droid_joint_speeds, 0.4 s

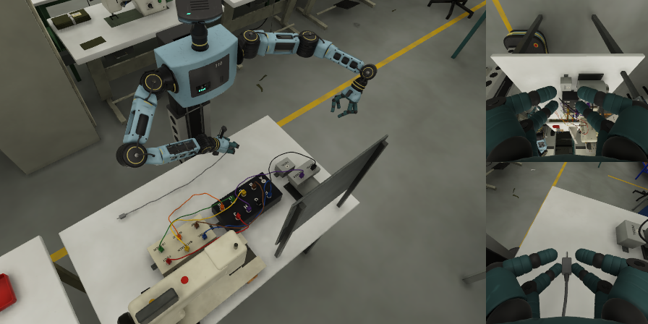R joints 57 51 -107 127 56 -24 62, 258 19 117, -4 76 -65, 96 21 19, 20, tips 19 -19 109, 19 18 108, -19 13 129, -19 -14 129. L joints 80 69 -82 52 -63 95 -17, 479 487 254, 0 -50 -87, 100 -1 1, 24, tips 19 20 109, 19 -20 109, -19 -21 131, -19 21 131. Torso joints 795. Base. Camera 954 -541 1306, -41 38 -83, 61 79 6

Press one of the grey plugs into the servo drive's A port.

[0.42, -0.47, 0.05, -0.19, 0.28, -0.47, -0.21, 0.81, 0.000, 0.000, 0.000, 0.000, 0.000, 0.000, 0.000, 0.000, 0.000, 0.000, 0.000, 0.000, 0.00, 0.01, 0.00, 0.02, 0.00, 0.00, 0.01, 0.79, 0.000, 0.000, 0.000, 0.000, 0.000, 0.000, 0.000, 0.000, 0.000, 0.000, 0.000, 0.000, -0.002, 0.000, 0.000, 0.000]
